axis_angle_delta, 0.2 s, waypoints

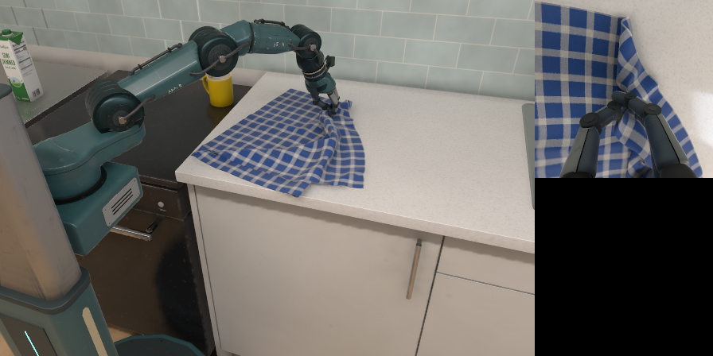R 613 -392 101, 32 -23 -92, -17 -97 18, 0, tips 0 0 121, 10 -8 118, -10 5 123. Camera -503 -665 699, 75 31 -58, 36 -93 -4

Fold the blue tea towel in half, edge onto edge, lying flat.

position: 0.0 0.9 -0.9; rotation: 0.70 0.71 0.00 1.5; thumb: 0.0 2.3 -1.7; index: 0.0 -0.9 -0.7; middle: 0.0 -2.3 -1.3
